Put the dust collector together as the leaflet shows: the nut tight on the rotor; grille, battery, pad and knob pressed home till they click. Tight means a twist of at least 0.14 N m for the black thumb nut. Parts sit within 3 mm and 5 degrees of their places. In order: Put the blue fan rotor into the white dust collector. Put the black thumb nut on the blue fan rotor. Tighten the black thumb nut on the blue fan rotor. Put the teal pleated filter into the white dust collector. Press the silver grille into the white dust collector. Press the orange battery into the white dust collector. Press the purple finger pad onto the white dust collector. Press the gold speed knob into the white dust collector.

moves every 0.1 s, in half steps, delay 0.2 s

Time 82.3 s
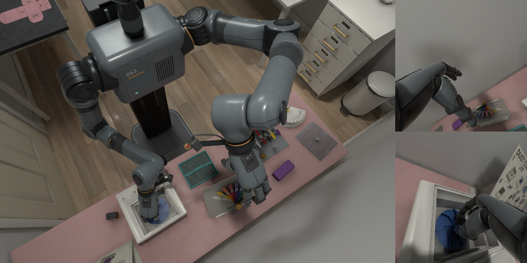C568 R467744269502600500484501401006t516533623i525567625m506545564r486543557e407721351 L533643281500600500445500584096t517513622i529394623m506393625r482393621e565618375

R500500500501572502500
R498500501501544502500
hold
hold
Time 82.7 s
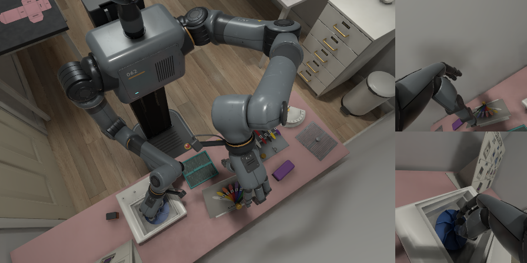C568 R467744268501600500436500424006t516533623i525567625m506545564r486543557e423721350 L533643281500600500445500584096t517513622i529394623m506393625r482393621e565618375

R498498501500500500500t502509497
Rt501504499i500495499
Rt499500500i500501500
Rt500499500
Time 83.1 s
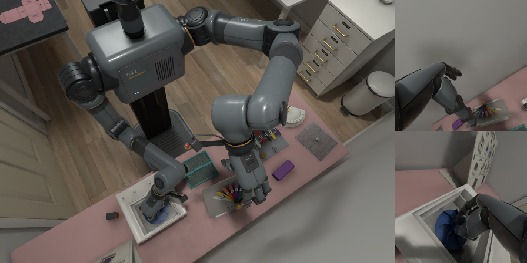C568 R467744268501600499433500426006t517533623i525567625m506545564r486543557e423721349 L533643281500600500445500584096t517513622i529394623m506393625r482393621e565618375

Rt500499500i500502500
R498500501t500498500i500502500
Rt500497500i500503500
Rt500497500i500503500
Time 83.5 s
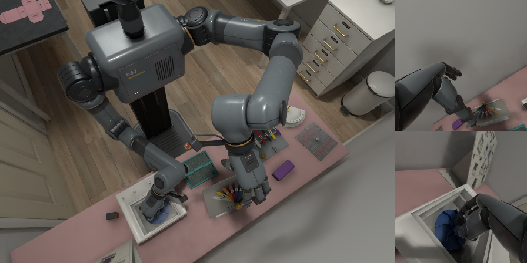C568 R467744268501600500433500426010t516531624i526570625m506545564r486543557e423721350 L533643281500600500445500584096t517513622i529394623m506393625r482393621e565618375

Rt500495500i500501500m500499502r500499502
Rt500495500i500499500m500499506r500499505
Ri500497500m500500506r500498506
Rm500500506r500498506
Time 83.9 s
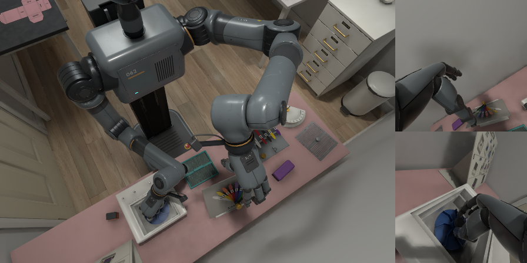C568 R467744268501600500433500425015t516526624i526571625m506544566r487542559e423721350 L533643281500600500445500584096t517513622i529394623m506393625r482393621e565618375

Rm500500505r500499505
Rm500500504
hold
Rm500500501
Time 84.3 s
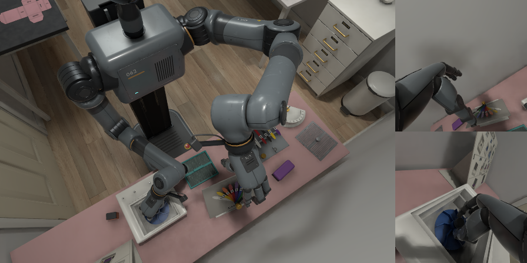C568 R467744268501600500433500425016t516524624i526569625m506544573r487540565e423721350 L533643281500600500445500584096t517513622i529394623m506393625r482393621e565618375

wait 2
R500500500500494500500
R500500500500472500500
R498500499500450500500
R496500499500440500500
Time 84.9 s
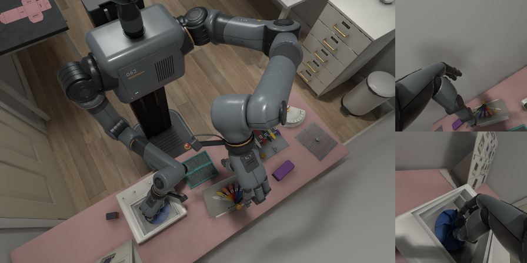C568 R467744268501600500437500422016t516524624i526569625m506544574r487540566e420721350 L533643281500600500445500584096t517513622i529394623m506393625r482393621e565618375

R496500499499438498500m500500501r500500501
R496500499499438498500
R498498499500438500500
R499498498500438500500
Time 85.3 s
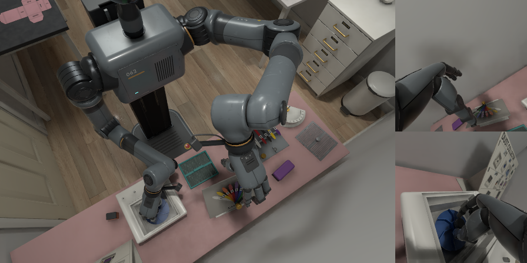C568 R466744268501600500477500403016t516524624i526569625m506544575r487540566e407721351 L533643281500600500445500584096t517513622i529394623m506393625r482393621e565618375

R499500498499438498500
R498500499499440498500
R498500499499444498500
R499500498502448499500
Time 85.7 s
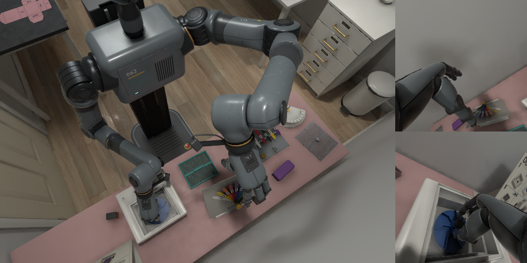C568 R466744268501600500523500403016t516524624i526569625m506544575r487540567e394719349 L533643281500600500445500584096t517513622i529394623m506393625r482393621e565618375

R499500498502450499500
R499498498499450498500
R498498501499452498500
R498500501502454499500
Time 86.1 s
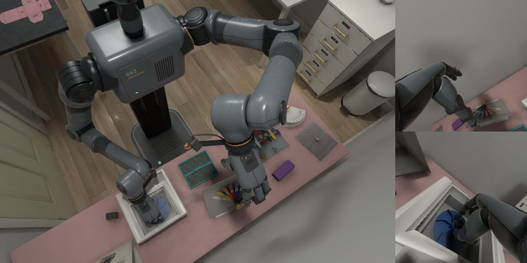C568 R466744267500600501559500419016t516524624i526569625m506544575r487540567e384714344 L533643281500600500445500584096t517513622i529394623m506393625r482393621e565618375

R499500498502456499500
R499500498500456500500
R498500501500456500500
R500498500500454500500
